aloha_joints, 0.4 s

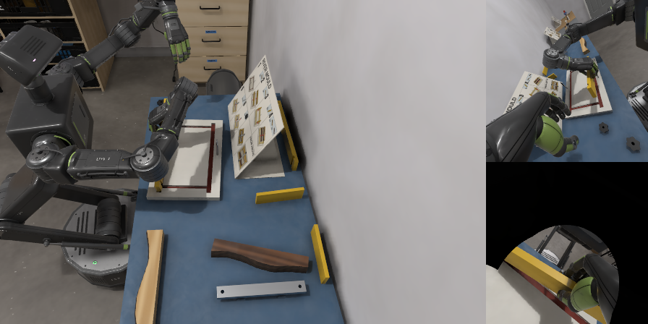R joints 98 22 -82 86 134 -110 -98, 376 -68 102, 0 0 -100, -99 12 0, 10, tips 17 33 125, 23 58 125, 4 57 126, -12 56 120, -27 54 109. L joints 100 41 -53 77 113 -103 -29, 468 194 262, 0 0 -100, -17 98 0, 40, tips 15 -20 124, 21 -74 125, 4 -75 125, -12 -75 122, -27 -77 109. Torso joints 280. Base. Camera 441 -932 946, 18 61 -77, 97 -24 4
[1.752, 0.712, -0.932, 1.346, 1.969, -1.800, -0.513, 0.42, 0.015, -0.020, 0.124, 0.021, -0.074, 0.125, 0.004, -0.075, 0.125, -0.012, -0.075, 0.122, -0.027, -0.077, 0.109, 1.706, 0.378, -1.439, 1.493, 2.331, -1.913, -1.711, 0.10, 0.017, 0.033, 0.125, 0.023, 0.058, 0.125, 0.004, 0.057, 0.126, -0.012, 0.056, 0.120, -0.027, 0.054, 0.109, 0.280, 0.000, 0.000, 0.000]

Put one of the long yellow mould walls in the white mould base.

[1.752, 0.712, -0.932, 1.347, 1.969, -1.800, -0.513, 0.42, 0.015, -0.019, 0.124, 0.021, -0.075, 0.125, 0.004, -0.075, 0.125, -0.012, -0.075, 0.122, -0.027, -0.077, 0.109, 1.672, 0.367, -1.447, 1.492, 2.295, -1.891, -1.725, 0.00, 0.017, 0.064, 0.111, 0.020, 0.039, 0.117, 0.004, 0.051, 0.123, -0.012, 0.054, 0.119, -0.026, 0.053, 0.109, 0.280, 0.000, 0.000, 0.000]
